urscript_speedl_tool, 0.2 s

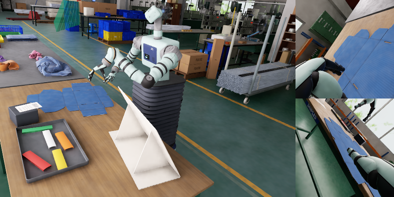R -247 649 1698, -10 97 -22, -43 -24 -87, 23, tips 47 87 63, 23 118 85, 3 129 86. L -287 499 1375, 0 100 0, 96 0 28, 81, tips 13 10 103, 18 -89 104, 3 -90 105. Base. Camera 1462, 4 40 91, 100 -10 0

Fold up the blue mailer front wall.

speedl(in_tool([0.045, -0.012, 0.036, 0.08, -0.02, 0.12]), a=5) # right
rq_move(182) # right
set_thumb([0.000, 0.000, 0.000]) # right
set_index([0.000, 0.000, 0.000]) # right
set_middle([0.000, 0.000, 0.000]) # right
speedl(in_tool([0.033, -0.088, 0.101, 0.00, 0.00, 0.65]), a=5) # left
rq_move(0) # left
set_thumb([0.000, 0.000, 0.000]) # left
set_index([0.000, 0.000, 0.000]) # left
set_middle([0.000, 0.000, 0.000]) # left
set_base([0.000, 0.000, 0.00])
